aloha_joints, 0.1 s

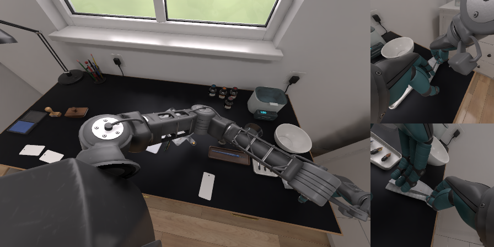R joints 83 18 -90 57 88 -51 -20, 705 -53 25, 7 -14 -99, 56 82 -8, 0, tips 31 56 117, 21 64 127, 4 61 126, -13 62 122. L joints 63 18 -66 94 34 -87 102, 597 -33 69, 7 -43 -90, -87 -46 16, 34, tips 15 -22 124, 21 -72 125, 4 -72 125, -13 -72 121. Torso joints 181. Base. Camera 181 67 582, 16 52 -84, 95 -30 0
[1.103, 0.310, -1.152, 1.645, 0.594, -1.514, 1.780, 0.36, 0.015, -0.022, 0.124, 0.021, -0.072, 0.125, 0.004, -0.072, 0.125, -0.013, -0.072, 0.121, 1.444, 0.311, -1.570, 0.998, 1.543, -0.892, -0.355, 0.00, 0.031, 0.056, 0.117, 0.021, 0.064, 0.127, 0.004, 0.061, 0.126, -0.013, 0.062, 0.122, 0.181, 0.000, 0.000, 0.000]

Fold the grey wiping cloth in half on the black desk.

[1.103, 0.310, -1.152, 1.645, 0.594, -1.513, 1.780, 0.36, 0.015, -0.022, 0.124, 0.021, -0.072, 0.125, 0.004, -0.072, 0.125, -0.013, -0.072, 0.121, 1.440, 0.320, -1.570, 1.009, 1.540, -0.889, -0.352, 0.00, 0.030, 0.057, 0.117, 0.021, 0.062, 0.126, 0.004, 0.061, 0.126, -0.013, 0.061, 0.122, 0.181, 0.000, 0.000, 0.000]
